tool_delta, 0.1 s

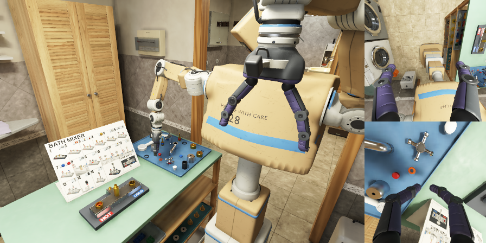R -150 672 1046, -5 100 0, -10 0 -100, 17, tips 0 -17 146, 0 17 147. L 147 164 335, -1 100 -1, -77 0 63, 126, tips 0 75 146, 0 -74 147. Base. Camera 759, 0 40 91, 100 -1 0

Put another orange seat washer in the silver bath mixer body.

R515464514500505503499t500500500i500500500 L500500500 B500500500
